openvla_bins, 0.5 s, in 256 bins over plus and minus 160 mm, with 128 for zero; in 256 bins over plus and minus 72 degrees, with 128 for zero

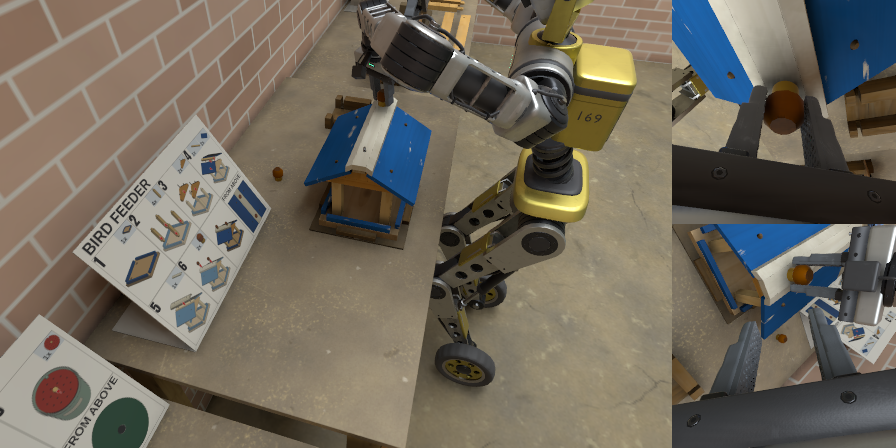R 175 -475 1051, -26 96 6, -26 -1 -97, 40. L 114 -307 1040, 18 55 82, -69 -52 50, 29. Base. Camera 794, 0 -69 -72

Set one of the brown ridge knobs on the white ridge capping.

128 128 128 128 128 128 92 128 127 127 128 128 128 124 128 128 128
